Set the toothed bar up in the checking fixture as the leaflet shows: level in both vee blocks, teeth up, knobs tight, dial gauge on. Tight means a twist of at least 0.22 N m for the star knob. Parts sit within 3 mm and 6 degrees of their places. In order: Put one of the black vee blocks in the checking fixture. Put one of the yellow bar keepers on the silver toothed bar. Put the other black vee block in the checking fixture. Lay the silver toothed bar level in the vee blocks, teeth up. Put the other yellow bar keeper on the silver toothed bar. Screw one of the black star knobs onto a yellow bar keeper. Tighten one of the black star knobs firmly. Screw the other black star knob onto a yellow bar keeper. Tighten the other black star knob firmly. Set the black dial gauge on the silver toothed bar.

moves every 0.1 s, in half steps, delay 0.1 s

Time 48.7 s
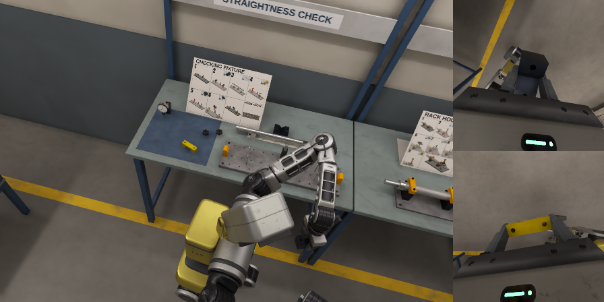C552 R575787284497594466400500508080e526733251 L599799373500600500514500401040e611738444

hold
hold
B501500504
B503500511
B506500519
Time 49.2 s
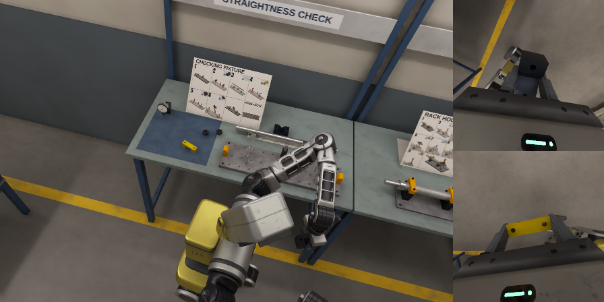C552 R576787284498594466400500506080e528733250 L600799374500600500516500401040e610738446

B509500527
B511500534
B513501540
R501500502 B515501546
B517501552
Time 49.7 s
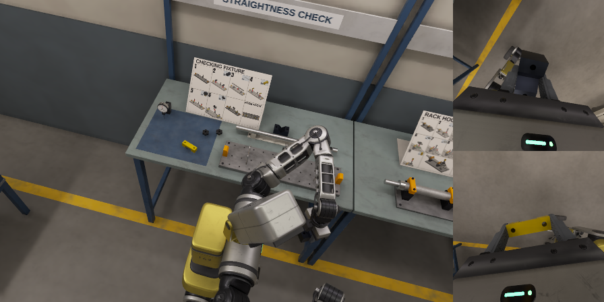C552 R592787290502594466400500494080e545733251 L604799382500600500527500404040e607738453

L499496503 B519501558
R500498500 B520501563
B521501568
L500494500 B523501572
B524502575
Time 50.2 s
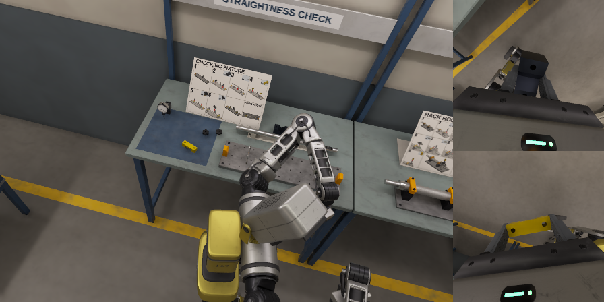C552 R622787310511594468405500468080e591733260 L609799402500600500552500415040e592738472

B525502577
B525502579
B525502581
R500500500 B526502582
B526502581
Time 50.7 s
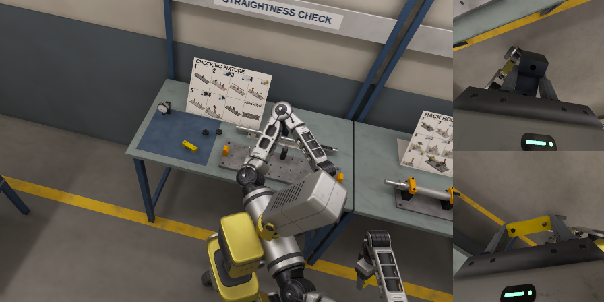C552 R647787338519594472418500443080e626733278 L609799423500600500573500432040e576738484

B526502580
B525502579
B524502577
B523501574
B523501571
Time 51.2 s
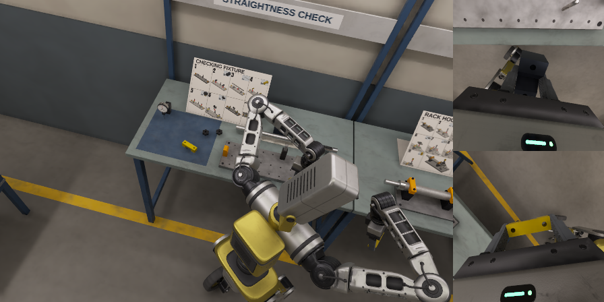C552 R666787379527594480441500419080e668733320 L602799447500600500592500460040e547738494

B521501566
B520501561
B518501557
B516501551
B514501545
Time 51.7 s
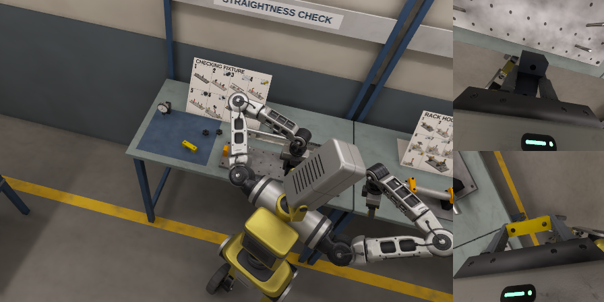C552 R670787410531594487461500408080e686733353 L592799461500600500598500482040e528738495

B512501538
B510500532
R499500496 B508500525
L501494497 B506500517
R501498497 L502494499 B503500509
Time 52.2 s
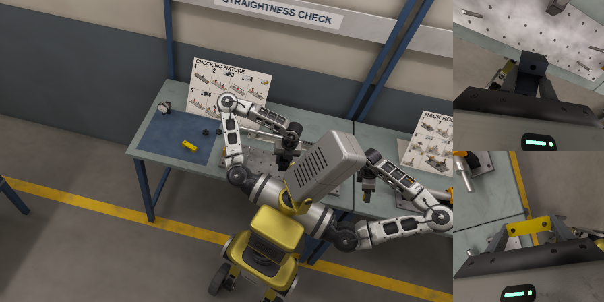C552 R669787425532594490472500404080e691733369 L586799467500600500600500493040e520738493

L502494499
hold
hold
hold
L490496507500502500500
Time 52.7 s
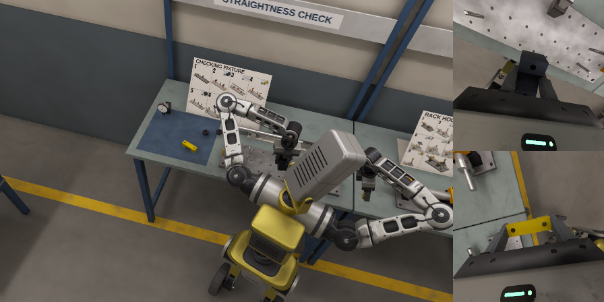C552 R669787426532594491473500404080e692733371 L586799468500600500600500494040e519738493

L478498515500504500500
L464500526500506500500
L454502533500508500500
L445502540500510500500
L440504544501510502500
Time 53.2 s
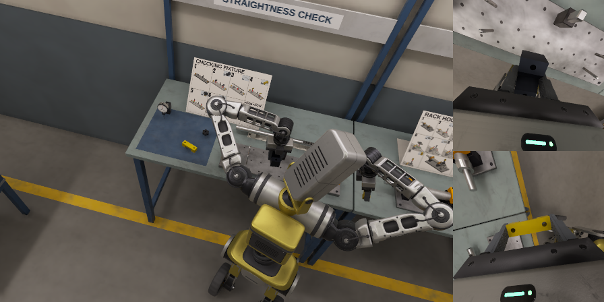C552 R669787426532594491473500404080e692733371 L576801476501600500599499487040e505745492

L440504544501510502500e432532477
L442504543500510500500e433534473
L442506543500510500500e441538472
L444512542501510502500e446538473
L452520540501508502500e459536477
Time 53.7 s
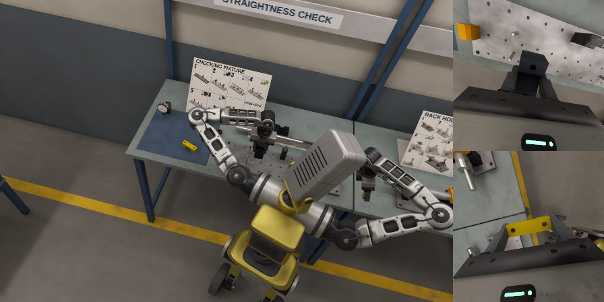C552 R669787426532594491473500404080e692733371 L561804487500600500598500479040e490754487

L461524535e469530480
L472522525500502500500e478520484
L484514515
L494504506502502499500
hold
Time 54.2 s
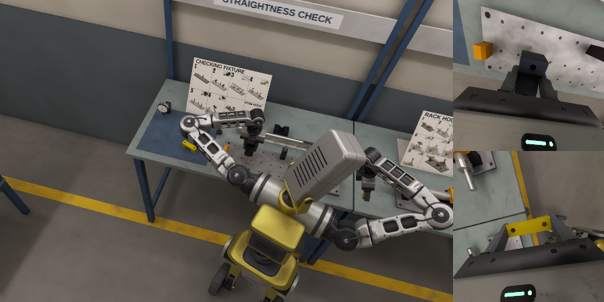C552 R669787426532594491473500404080e692733371 L552810494500600500597500475040e482762481

L500494500
hold
hold
L502496499
L502498499
L502500499
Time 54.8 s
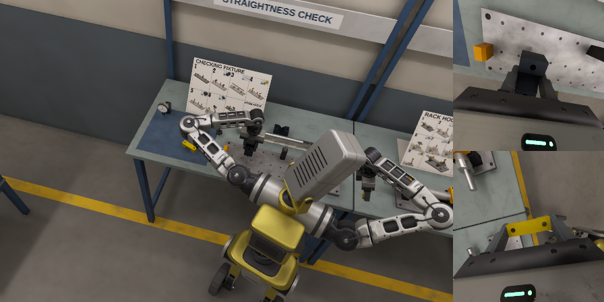C552 R669787426532594491473500404080e692733371 L552811494500600500597500475040e482762481

L500500500
L500502500
L500502500
L499502498
L499502498
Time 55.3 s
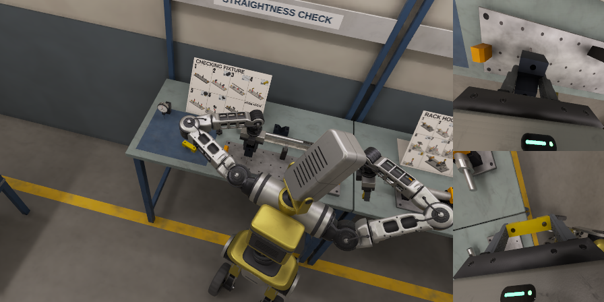C552 R669787426532594491473500404080e692733371 L553812495500600500597500475040e482763481

L500502500
L502502499
L502504499
L499504498
hold
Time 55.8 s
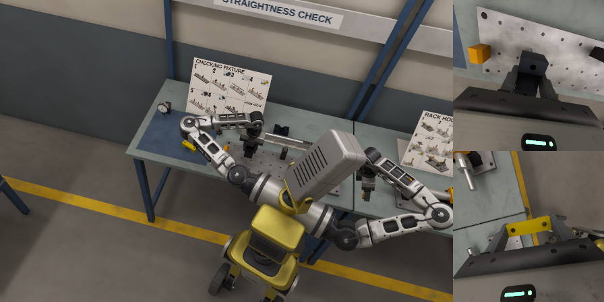C552 R669787426532594491473500404080e692733371 L553815494500600500597500475040e482763481

hold
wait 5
L499498498
L500504500
L500510500
L502514499
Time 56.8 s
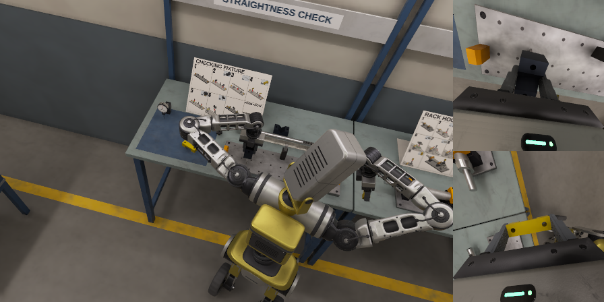C552 R669787426532594491473500404080e692733371 L552817494500600500597500475040e481764481

L501516497
L499516498
L499516498
L502516499
L499516498
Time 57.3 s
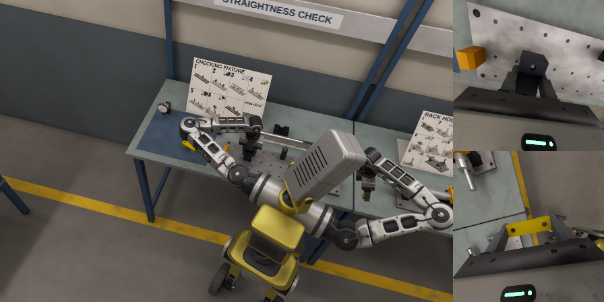C552 R669787426532594491473500404080e692733371 L553823494500600500597500475040e482765482

L499516498
L500516500
L502514499
L502512499
L499508498
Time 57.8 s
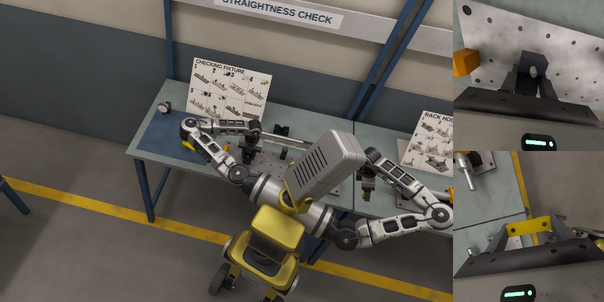C552 R669787426532594491473500404080e692733371 L553828494500600500597500475040e482766482

L499506498
L499504498
hold
hold
L501498497
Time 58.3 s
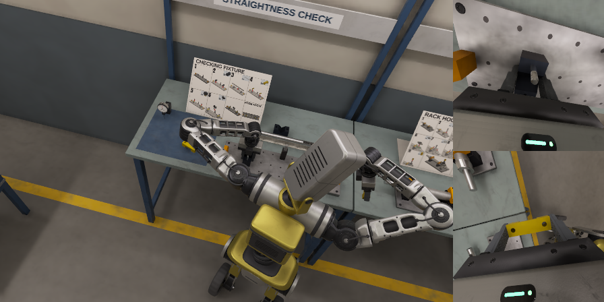C552 R669787426532594491473500404080e692733371 L552831494500600500597500475040e482767482

L501500497
L501502497
L501506497
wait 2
L501500497
L501494497
L501490497
L501488497
hold
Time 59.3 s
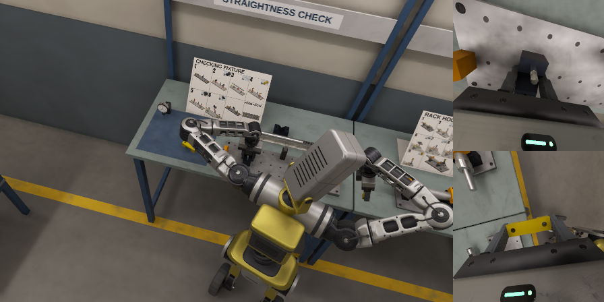C552 R669787426532594491473500404080e692733371 L553830494500600500597500475040e482767482

hold
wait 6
L500496500
L500500500
hold
hold
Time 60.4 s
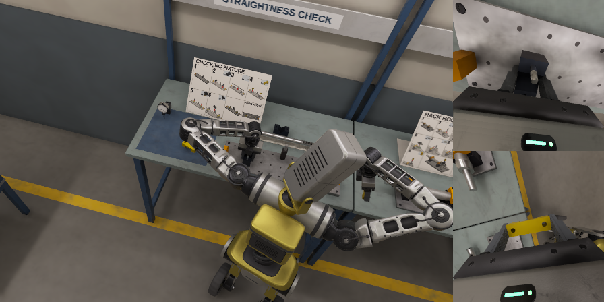C552 R669787426532594491473500404080e692733371 L553831494500600500597500475040e482767482

hold
L500500500500500500518
hold
hold
hold
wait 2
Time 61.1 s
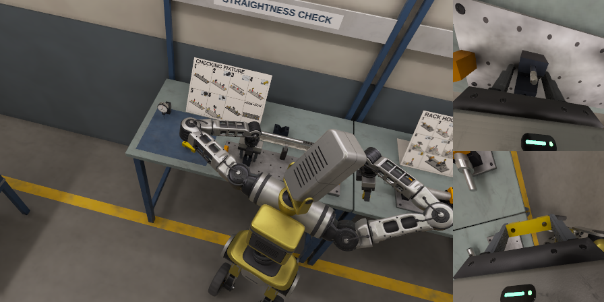C552 R669787426532594491473500404080e692733371 L553831494500600500597500475058e482767482

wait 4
L500488500
L500474500
L500456500
L501442502
L500432500e501478497
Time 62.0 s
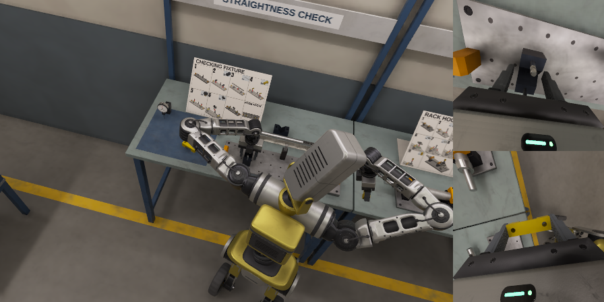C552 R669787426532594491473500404080e692733371 L552823494500600500597500475058e481765481

L500428500500498500500
L506436505500494500500
L512452513500488500500
L522472523501480502500
L529488533500472500500
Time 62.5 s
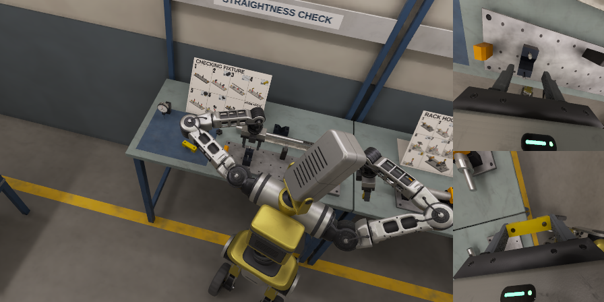C552 R669787426532594491473500404080e692733371 L554807497501600501598500482058e485759483

L534496536500468500500
L534500536500466500500
L535502537500466500500
L535502539500468500500
L535502537500468500500
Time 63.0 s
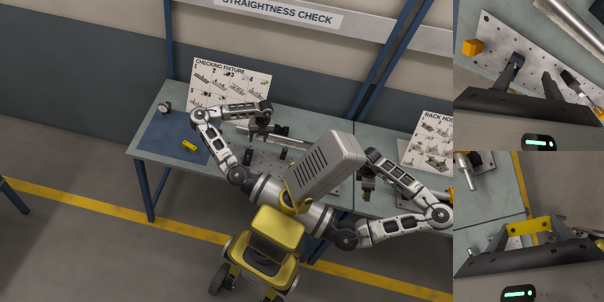C552 R669787426533594491473500404080e692733371 L564806506500600500599500513058e495755490

L535500537502466499500e536480516
L535500537502466499500
L535500537501466497500
L535502537499466498500
L537502539500468500500
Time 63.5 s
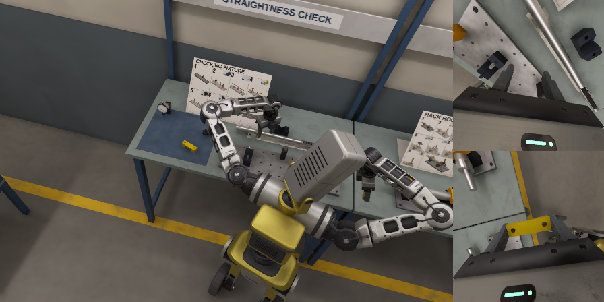C552 R669787426532594491473500404080e692733371 L574807517500600500590500544058e506751495

L537500539502468499500
L535500537502466499500
L535500537500466500500
L537502537500468500500
L537500537502468499500
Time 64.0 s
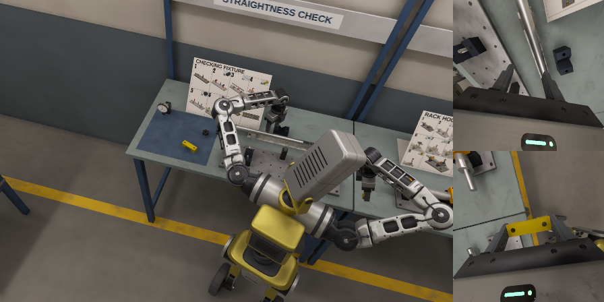C552 R669787426533594491473500404080e692733371 L584807528500600500571500571058e520750498

L535500537502466499500
L535500537500466500500
L535500537500466500500e553496502
L535502537502468499500
L534504536502468499500
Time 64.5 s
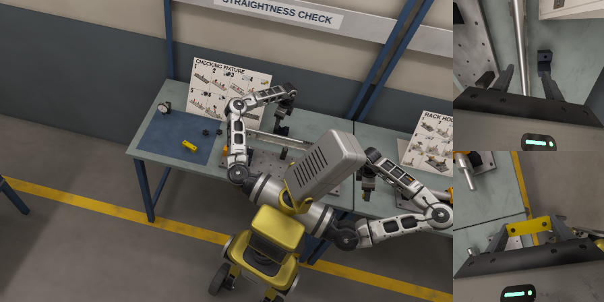C552 R669787426533594491473500404080e692733371 L594807538499600500544500590058e534750500

L529516533500472500500
L523530528502478499500
L517544520502486499500
L510552514502492499500
L507546508500494500500
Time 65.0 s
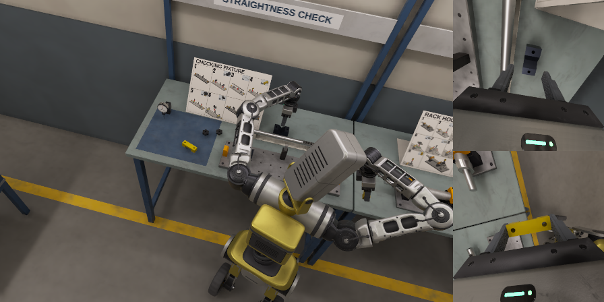C552 R669787426532594491473500404080e692733371 L600815545500600500525500597058e544756500

L504534505
L503516503
L501504502
hold
hold
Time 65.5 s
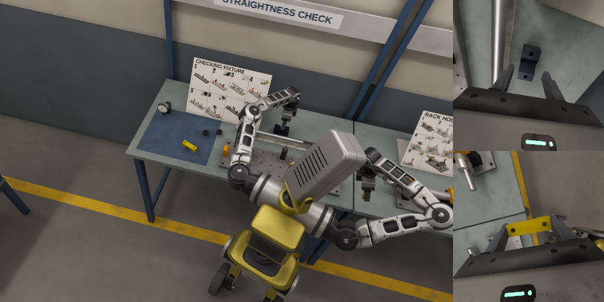C552 R669787426532594491473500404080e692733371 L601821546500600500523500597058e546759501

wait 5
L500506500
L499514498
L499524498
L500532500
L500538500
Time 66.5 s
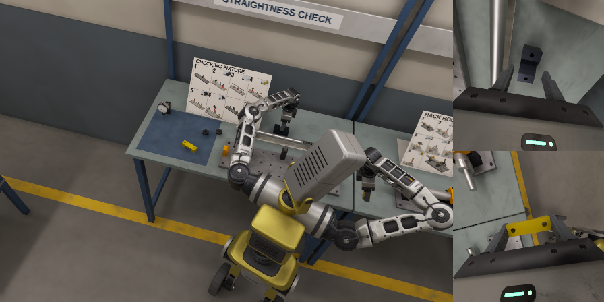C552 R669787426532594491473500404080e692733371 L601825546500600500523500597058e546761501

L498540501
L497538499
L500534500
L500526500
L500516500
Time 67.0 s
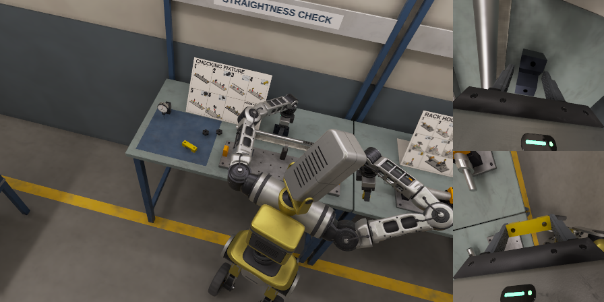C552 R669787426532594491473500404080e692733371 L601835546500600500523500597058e546766501

L499508498
hold
hold
hold
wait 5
L500500500500500500460
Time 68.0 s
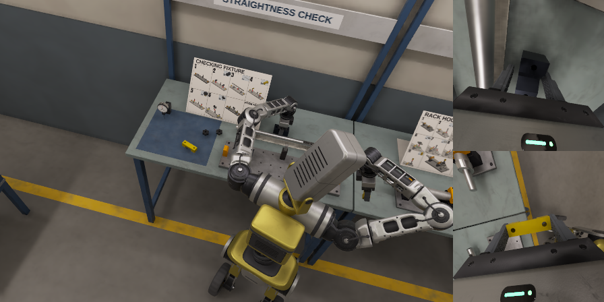C552 R669787426532594491473500404080e692733371 L601836546500600500523500597058e546766502

L500500500500500500460
L500500500500500500460
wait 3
L500488500
L498472501
L498446501
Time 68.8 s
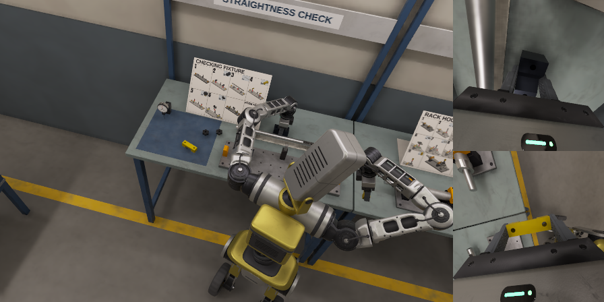C552 R669787426532594491473500404080e692733371 L601836546499600500523500597040e546766502

L501428497
L506420492502496499500
L510426486500490500500
L523440472500482500500e506464492
L535454458500474500500e510466491
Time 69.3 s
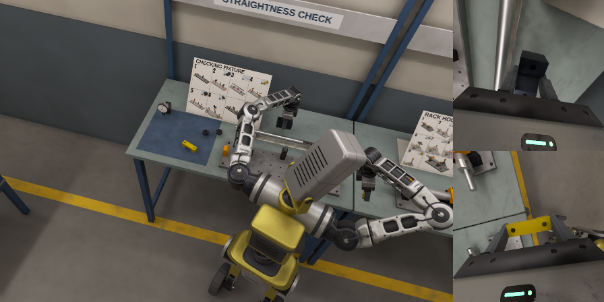C552 R669787426532594491473500404080e692733371 L603817543500600500515500599040e545756500

L541460450500468500500e512470490
L540462448500466500500e514472490
L538464446500468500500e515472489
L538466446500468500500e517474488
L534472448500466500500e513476488
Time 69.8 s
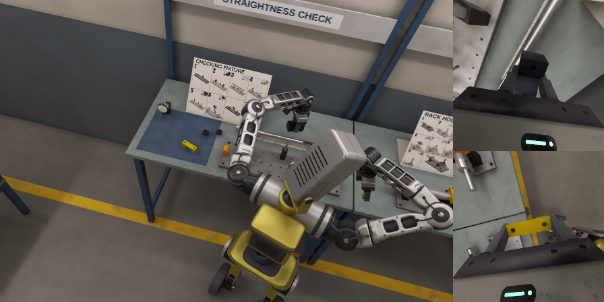C552 R669787426532594491473500404080e692733371 L613809530499600500487500599040e548750498

L532478446499466498500e512478490
L524486449500466500500e508482491
L521490447500468500500e506484492
L521492445500468500500e508484491
L519490446500466500500e509480489
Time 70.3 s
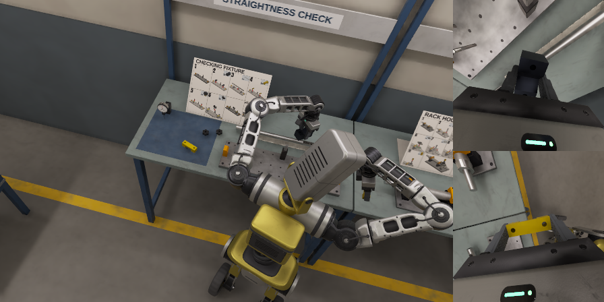C552 R669787426532594491473500404080e692733371 L621806513500600500453500588040e552744495

L517492447500466500500e509480489
L519494446499468498500e511480488
L519494446499468498500
L519494446500466500500
L519492446500466500500
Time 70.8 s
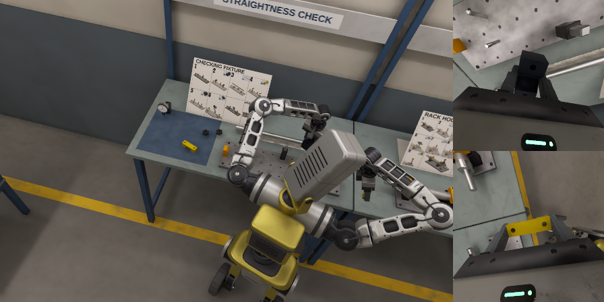C552 R669787426532594491473500404080e692733371 L626806499500600500427500569040e555739492

L519492448500468500500
L519492448500468500500
L519494446500466500500
L519494446500466500500
L519494448500468500500
